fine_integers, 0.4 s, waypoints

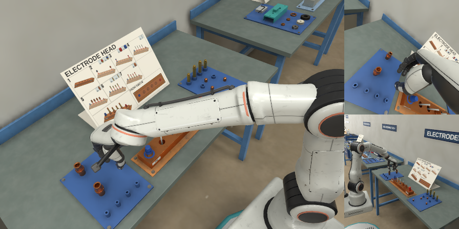R 551 326 116, 1 -1 -100, 99 12 1, 32, tips 22 40 177, 34 93 178, 9 93 178, -14 57 94, -30 55 85. Base. Camera 46 449 826, 54 -41 -73, -66 -75 -7
55149,32580,11622,20829,23397,15,3218,2153,3962,17653,3400,9325,17837,895,9295,17825,-1383,5677,9416,-3011,5509,8478,0,0,0

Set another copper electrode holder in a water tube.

54928,40615,9954,20828,23604,148,3210,2167,3949,17655,3398,9382,17837,894,9351,17822,-1389,5683,9425,-2975,5503,8475,13,-18,-3
